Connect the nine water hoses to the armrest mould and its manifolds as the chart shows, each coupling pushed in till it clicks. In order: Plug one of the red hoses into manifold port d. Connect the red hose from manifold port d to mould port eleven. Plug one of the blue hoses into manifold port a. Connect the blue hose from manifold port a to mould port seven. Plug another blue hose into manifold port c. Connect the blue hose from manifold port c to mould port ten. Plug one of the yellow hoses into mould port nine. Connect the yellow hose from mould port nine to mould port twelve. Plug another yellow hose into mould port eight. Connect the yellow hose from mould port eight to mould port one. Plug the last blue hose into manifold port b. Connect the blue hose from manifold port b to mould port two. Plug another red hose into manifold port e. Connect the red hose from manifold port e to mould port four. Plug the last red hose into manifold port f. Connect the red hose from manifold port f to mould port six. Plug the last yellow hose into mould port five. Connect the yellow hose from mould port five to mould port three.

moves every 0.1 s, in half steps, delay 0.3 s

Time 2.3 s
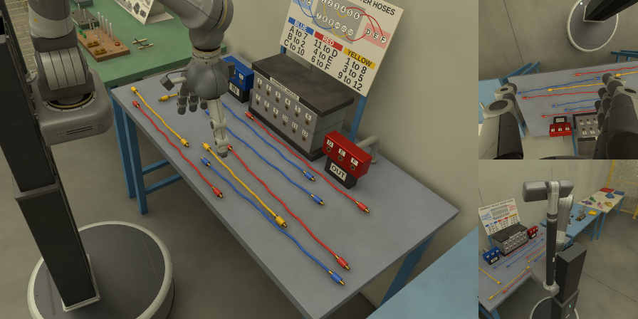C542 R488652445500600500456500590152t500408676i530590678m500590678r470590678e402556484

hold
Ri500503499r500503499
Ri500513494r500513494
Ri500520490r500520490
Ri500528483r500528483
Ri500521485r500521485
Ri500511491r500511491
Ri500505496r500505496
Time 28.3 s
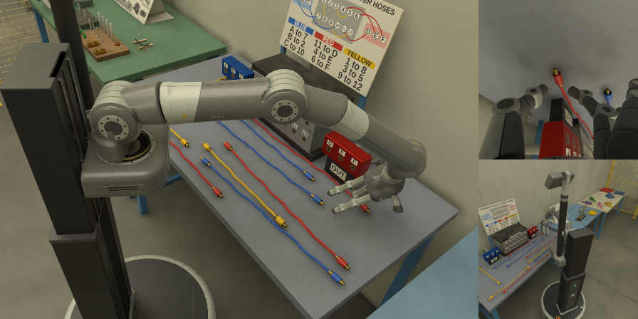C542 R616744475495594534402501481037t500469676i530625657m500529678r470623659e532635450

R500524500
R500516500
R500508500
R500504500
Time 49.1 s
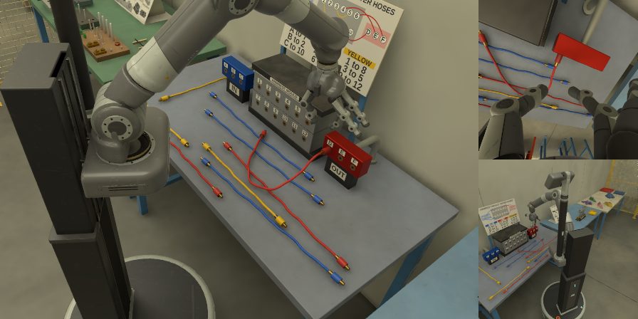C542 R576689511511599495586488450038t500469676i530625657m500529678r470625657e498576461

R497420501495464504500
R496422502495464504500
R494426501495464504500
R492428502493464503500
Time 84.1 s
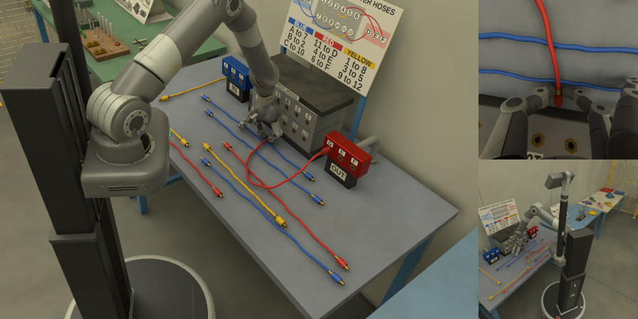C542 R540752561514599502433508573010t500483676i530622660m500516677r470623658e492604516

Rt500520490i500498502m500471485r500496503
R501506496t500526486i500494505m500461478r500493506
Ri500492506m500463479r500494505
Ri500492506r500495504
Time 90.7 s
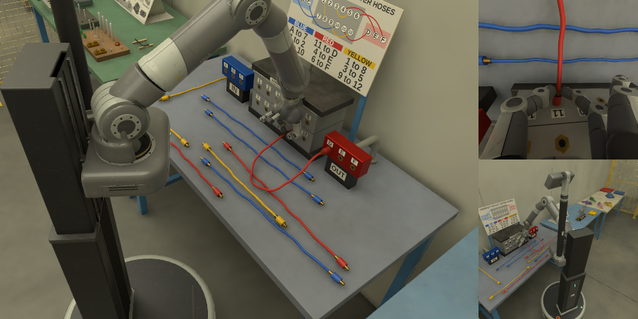C542 R555736549507597523438486577012t500481675i530611668m500516676r470612667e507593486

R456430505497478501500i500502498
R445428529497470501500t500501500
R440442552494466501500
R440460566493464500500m500499500
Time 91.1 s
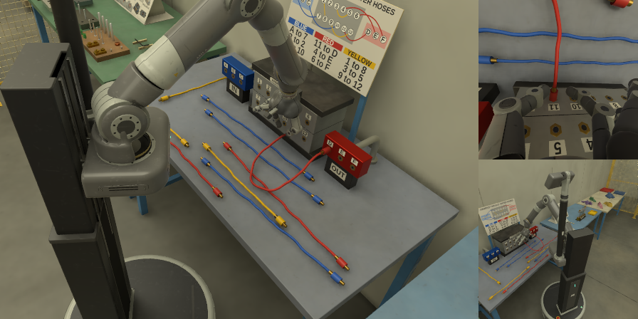C542 R549726548506597523432487572030t500472676i530624657m500525678r470624657e501585482

R440474571493462500500
R440482566494462501500
R442490563496464499500
R444496561496464499500
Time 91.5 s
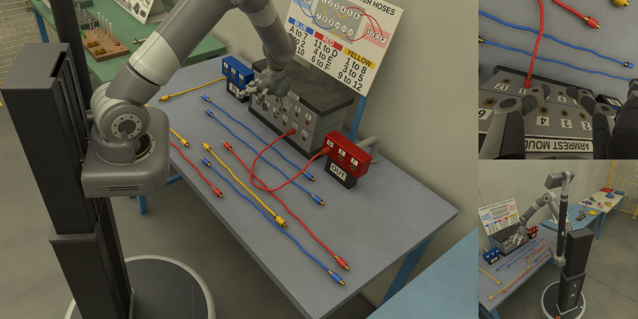C542 R536716561500598519415490551029t500473676i530625657m500525678r470624657e495582486

R445500562496464499500
R446500560497464498500
R446500560497464498500e483516544
R446500558497464498500e482518546
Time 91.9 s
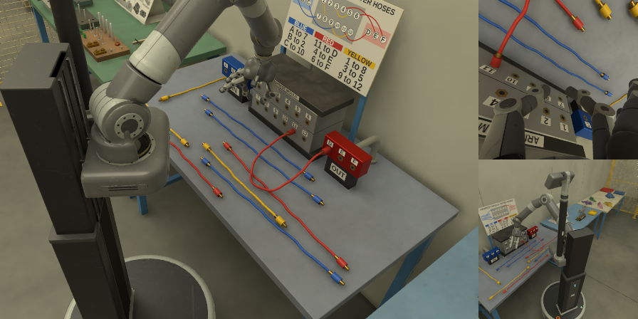C542 R523714574496599515404492526028t500473676i530624657m500524678r470624657e494585494

R447500559495464497500e484522542
R447500559496464495500
R445500559498464496500
R442500560498464496500
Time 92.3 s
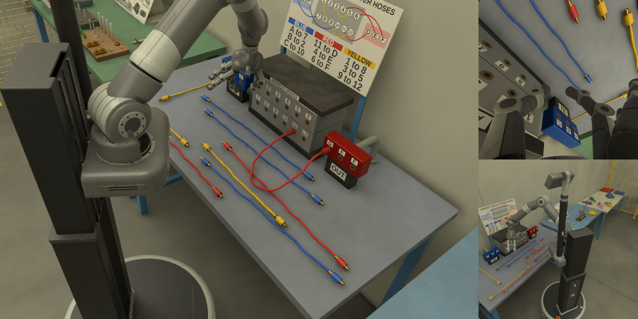C542 R511715587494599510400494498028t500473676i530624657m500524678r470624657e491589503

R442504563498464496500
R442512563498462496500
R442522563499462494500
R442536563499464494500
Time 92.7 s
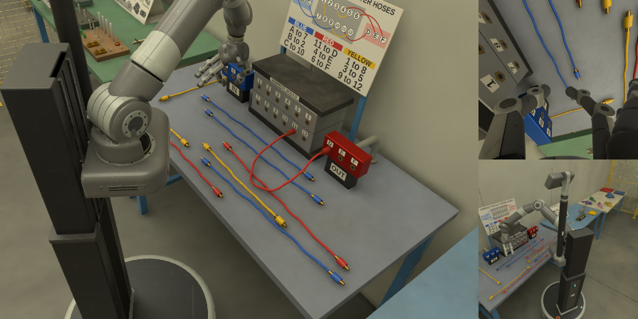C542 R499715601495600507405497470028t500473676i530624657m500524678r470624657e487595513

R444550561499466494500
R448568557501466496500
R454578549501468496500
R469574532502478497500
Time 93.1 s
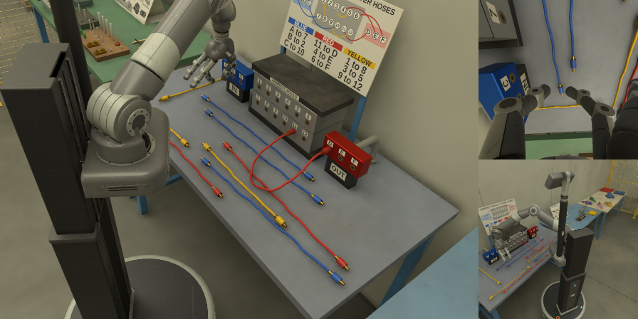C542 R487723615497600503417499445028t500473676i530624657m500524678r470624657e481607526

R484566518504488498500
R494546506503496499500
R500528500
R500512500
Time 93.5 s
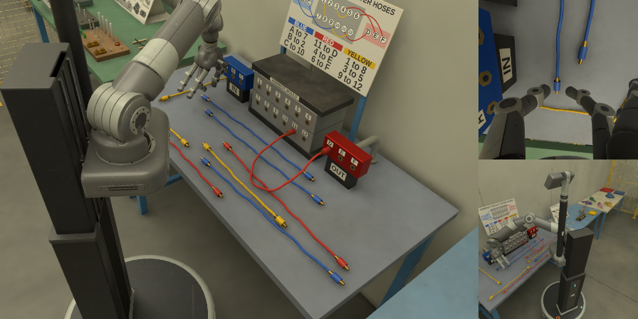C542 R479739622499600503428501431028t500473676i530624657m500524678r470624657e477621534

hold
hold
R501500498
hold
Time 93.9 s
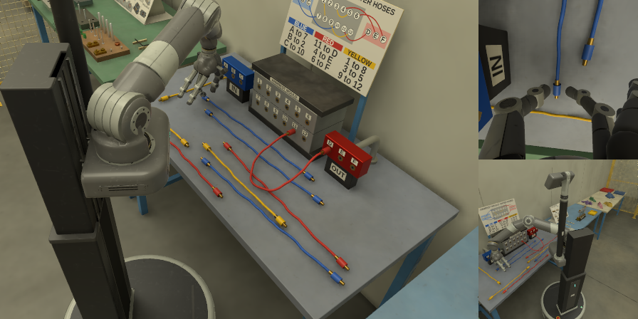C542 R479743623499600503428501431028t500473676i530624657m500524678r470624657e477624535

hold
R500508500
R502518501
R503528499
R503534499
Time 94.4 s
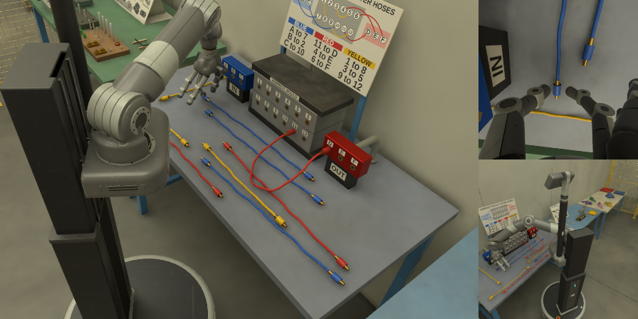C542 R479743623499600503428501431028t500473676i530624657m500524678r470624657e477624535

R500530500
R500524500
R500516500
R500510500
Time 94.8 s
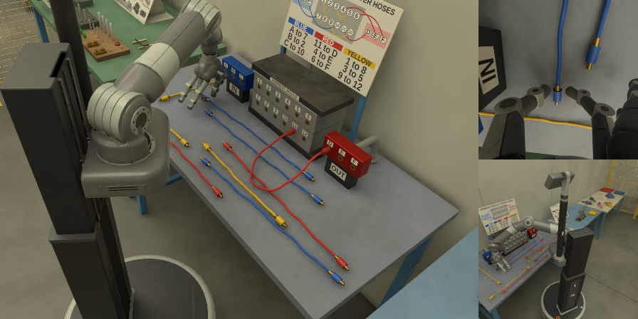C542 R479750623498600503428501431028t500473676i530624657m500524678r470624657e477629536

hold
hold
hold
R501502498
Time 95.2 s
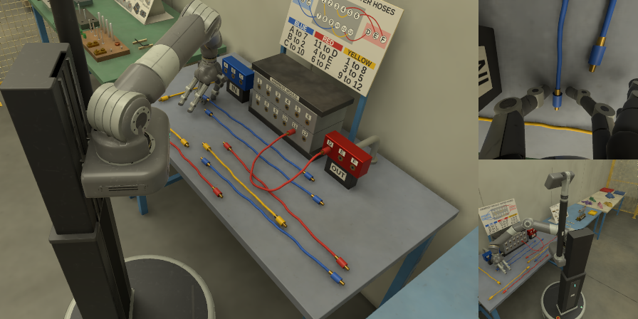C542 R479753623499600504428502431028t500473676i530624657m500524678r470624657e477631537

R501504498
hold
Rm500501501
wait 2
R500504500t500505500m500496500
R498504499501500498500
R498506499505500496500t500505500
R498506499506500494500t500505500m500496500
R500506500506500494500t500505500m500497501
R500508500506500494500t500505500m500497501
Rt500505500m500497501
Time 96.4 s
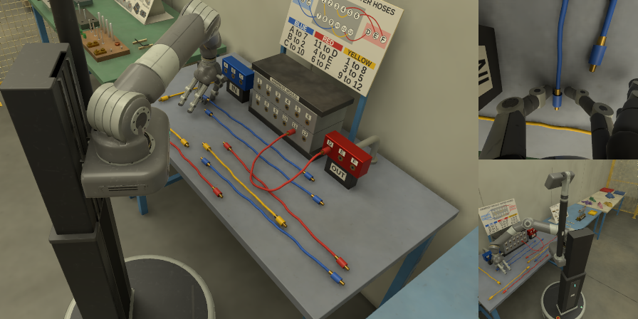C542 R479753623500600506428504431020t500478676i530624657m500521677r470624657e477629537

Rt500505500
Rt500504498i500499501m500496499r500500501
Rt500514493i500494505m500480491r500496503
Rt500522488i500493506m500466482r500493506
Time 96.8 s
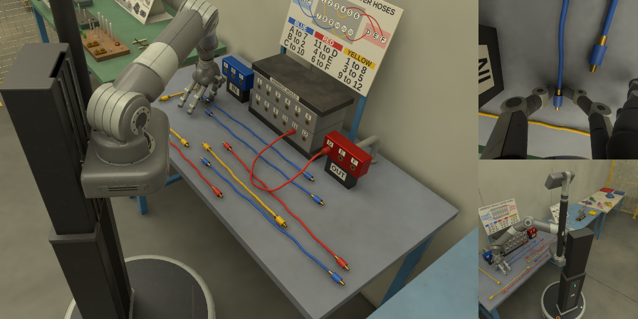C542 R479753623503600508428508431011t500483676i530624657m500517677r470624657e476627536

Rt500525487i500492506m500464480r500493506
Ri500492506r500492506
Ri500492506r500492506
R501500498i500492505r500492505
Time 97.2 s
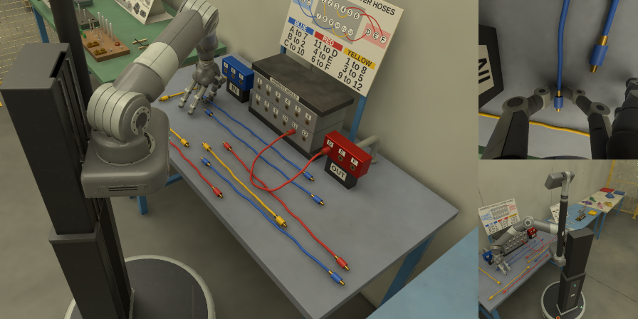C542 R479753623503600508428508431004t500486674i530619662m500514675r470620661e476627536

R503484499494500506500i500492505r500492505
R501462503491500511500i500492505r500492505
R488436504495502508500i500492505r500492505
R469422499499502504500i500492505r500492505
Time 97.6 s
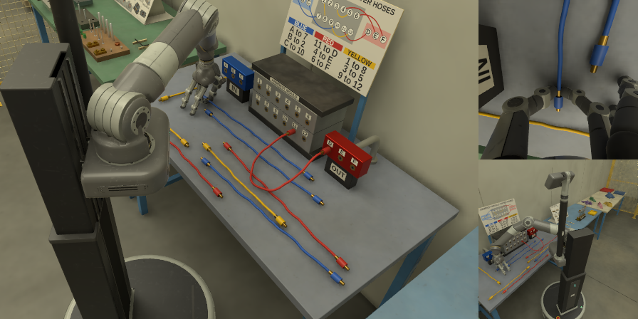C542 R479753623503600508428508431004t500486674i530609669m500514675r470610668e477627536

R444420497502504504500i500493503r500491504
R427428498504506505500
R419436500506506506500i500497501r500495502
R415440499506506506500
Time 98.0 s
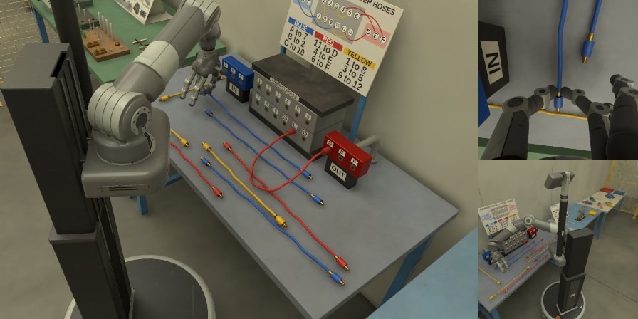C542 R475739623498600505427502432004t500486674i530600674m500514675r470601674e476618534

R414442496506508506500
R414444496505508508500
R414442496505510508500
R414440496504512505500
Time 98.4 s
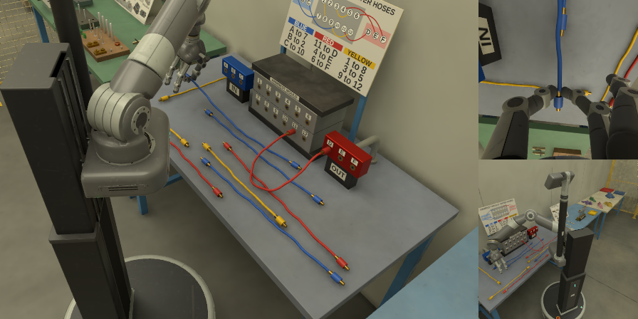C542 R456725623494599510424502435004t500486674i530596676m500513675r470595676e470605530

R418436494502516504500
R420434491502520504500
R427432488499526504500
R433430485498530503500
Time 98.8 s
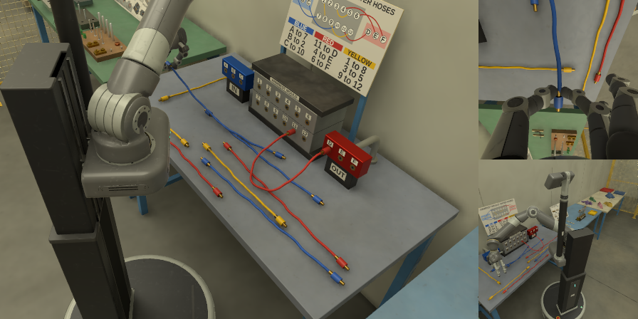C542 R437712622491599514418501442004t500486674i530596676m500513675r470594676e462595527

R446432484496534502500
R459438483493536503500
R472446484492534502500
R481454485492534502500
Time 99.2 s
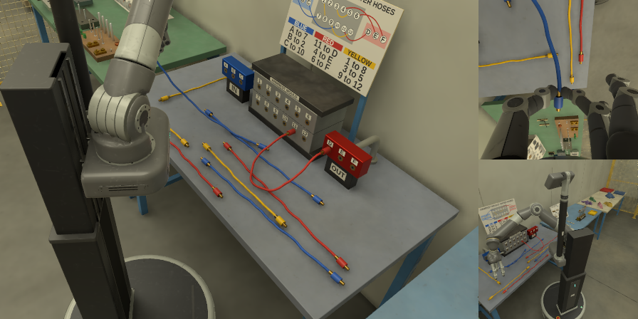C542 R422696620492598517408499461004t500486674i530596676m500513675r470594676e452586522

R491464485491534503500
R500476481491534503500
R521496483490534505500
R541516484488534507500
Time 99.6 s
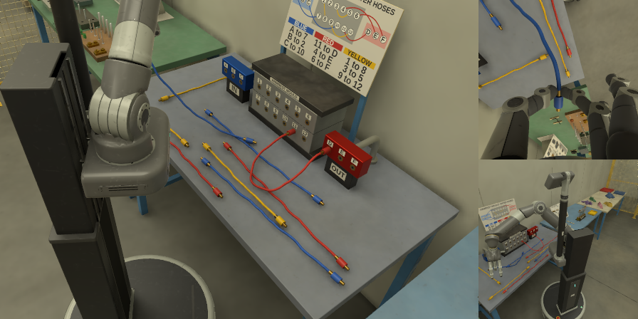C542 R416685616494599513401496488004t500486674i530596676m500513675r470594676e447581519

R563540491488534507500e519510508
R578556498491532506500
R583560509496532507500
R586560515499534504500
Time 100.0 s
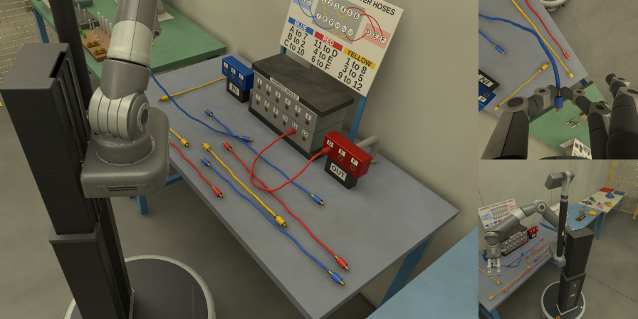C542 R422686612493600507401492514004t500486674i530596676m500513675r470594676e449582519

R584556521501536503500
R583556526501536503500
R583554530502534501500
R584554533503534499500
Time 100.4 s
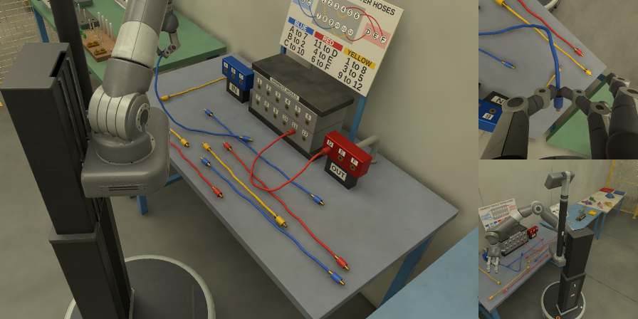C542 R441699615490599506409489540004t500486674i530596676m500513675r470594676e456588523

R581552534504534501500
R581554534504534501500
R582554535504530498500
R576550537504526498500
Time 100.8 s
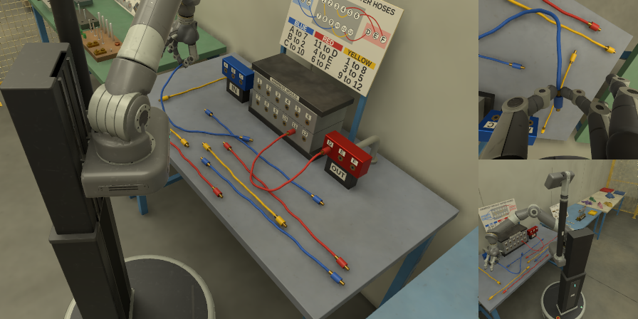C542 R459711622491599509423488562004t500486674i530596676m500513675r470594676e463598529

R564542534504518498500
R550534530503508499500
R534522522
R520512513
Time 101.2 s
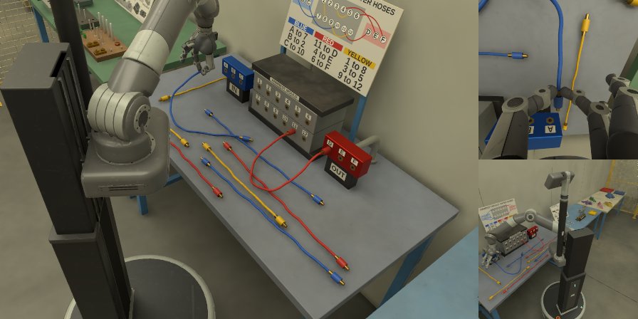C542 R476723630494599512438487578004t500486674i530596676m500513675r470594676e468612534

R507504507501500498500
hold
hold
hold
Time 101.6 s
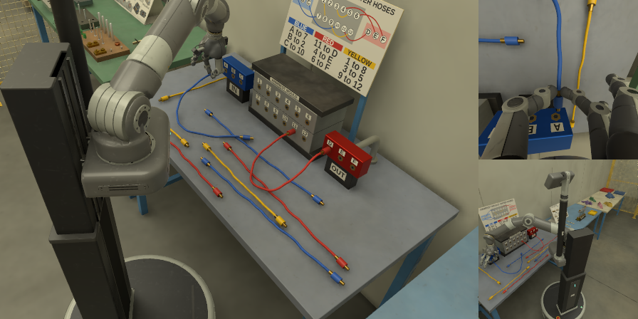C542 R482728634494599513440486579004t500486674i530596676m500513675r470594676e469619537

R503500499503502499500
R506498502
R508498505500502500500
R510498507499504502500
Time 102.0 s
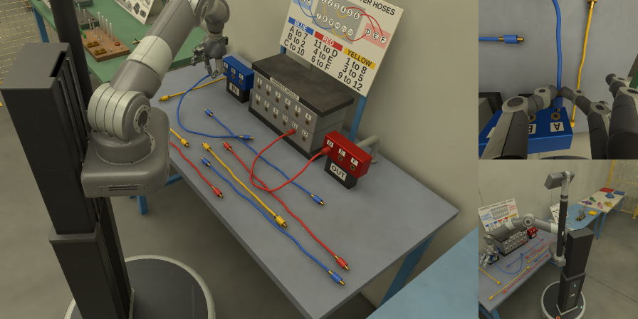C542 R482728634495599513440486579004t500486674i530596676m500513675r470594676e469618537

R510500507499504502500
R510500507500504500500
R508500505
R508498505500502500500
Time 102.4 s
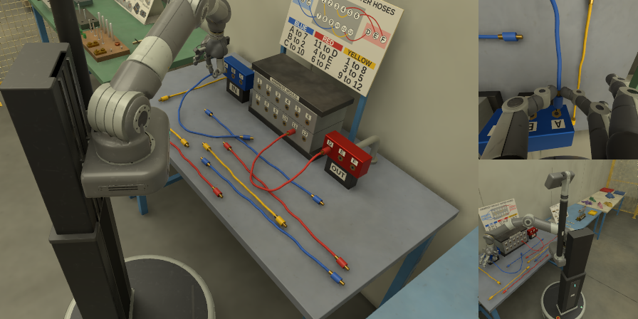C542 R484728635494599513442486580004t500486674i530596676m500513675r470594676e470620537

R508500505
R508500505501498498500
R510498507503494495500
R513496509504494493500
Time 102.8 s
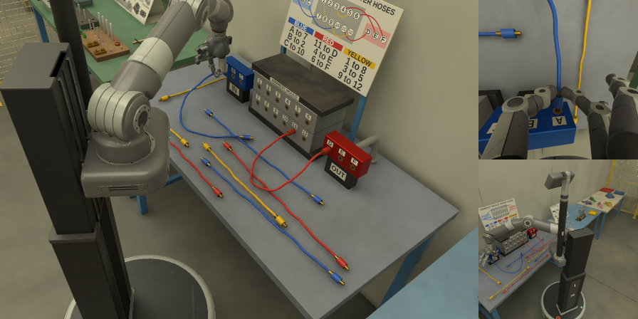C542 R486727637495599513444486582004t500486674i530596676m500513675r470594676e470623538

R518494509504494493500
R521494511506494494500
R523492515
R530490517505498496500
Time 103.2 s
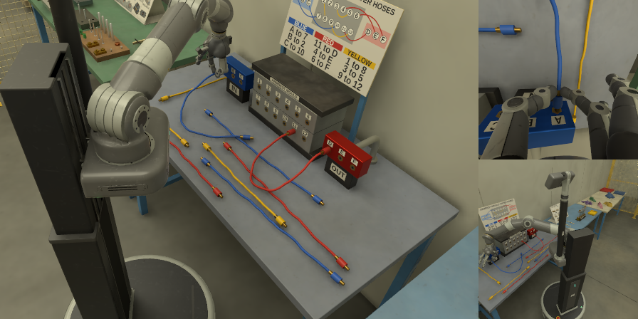C542 R486728637497599514441487579004t500486675i530596676m500513675r470594676e469623538

R502502501500500500500
hold
hold
hold
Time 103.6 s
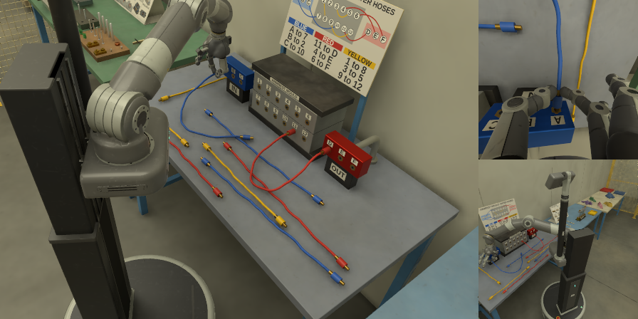C542 R487728637497599515439486578004t500486675i530596676m500513675r470594676e470622538

R499498502
hold
R497500501
R496500499
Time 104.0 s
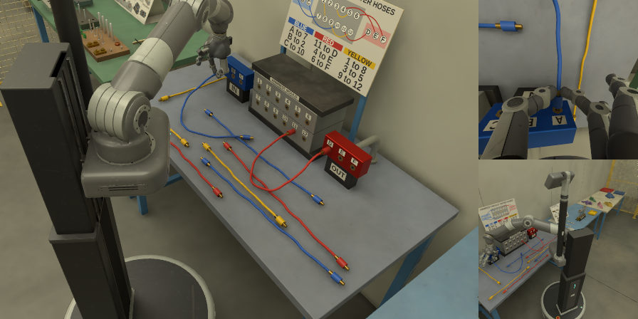C542 R487728637497599515440486579004t500486675i530596676m500513675r470594676e470622538

R492500497
R493498496
hold
hold
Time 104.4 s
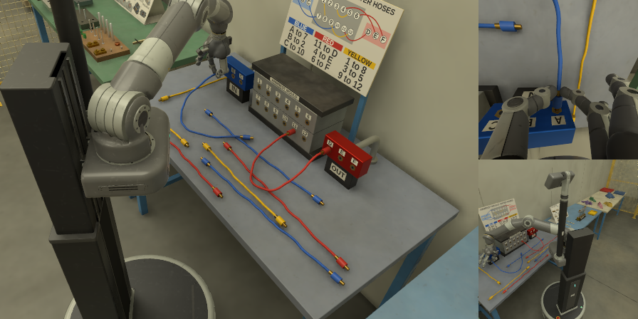C542 R487729637497599515440486579004t500486675i530596676m500513675r470594676e470621538

R503500499
hold
R503500499
R499498497
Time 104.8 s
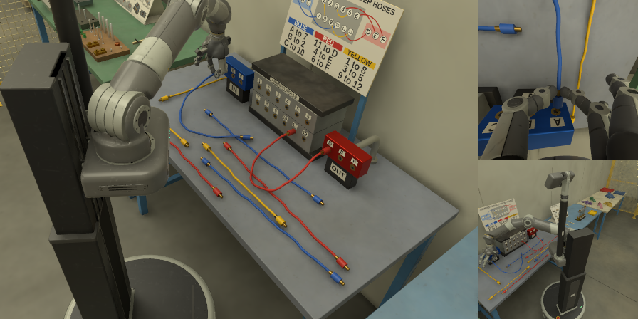C542 R486729637497599515440486578004t500486675i530596676m500513675r470594676e470621537

R491498492
R486498488499502502500
R486498488498504503500
R490496489497506505500
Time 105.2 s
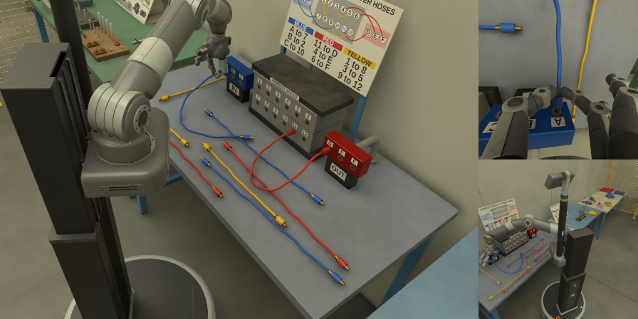C542 R486729636497599515440486578004t500486675i530596676m500513675r470594676e470620537

R493496493495506504500
hold
R497500498
R499500497
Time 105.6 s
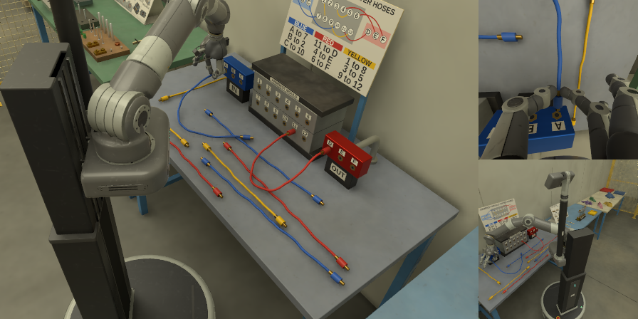C542 R483728634495599513443486581004t500486675i530596676m500513675r470594676e469618537

hold
hold
hold
R502500501
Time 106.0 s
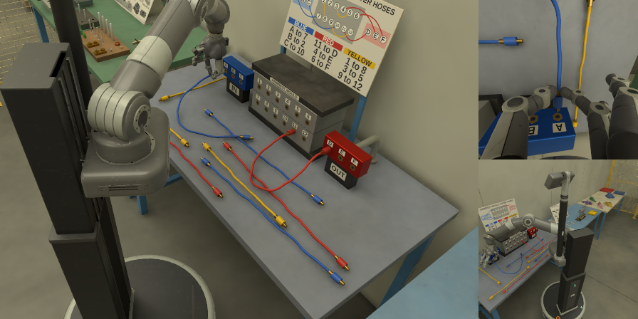C542 R483728634495599513443487581004t500486675i530596676m500513675r470594676e469619537

R506498502499500502500
R509498504
R511498505
R509498504
R510496507502500501500
